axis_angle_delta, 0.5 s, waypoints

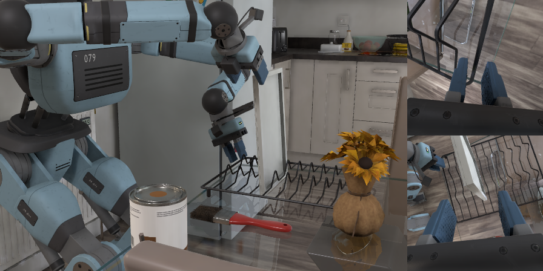R 703 -221 1065, 12 69 -71, 99 -15 3, 60. L 583 18 796, 42 0 -91, -91 0 -42, 23. Camera 1114 -1322 1201, -42 88 -23, 90 43 0

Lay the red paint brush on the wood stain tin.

right position: 2.3 -4.3 -4.3; rotation: -0.34 0.41 -0.85 21.7
left position: -3.3 0.1 7.6; rotation: 0.98 0.13 0.16 0.1
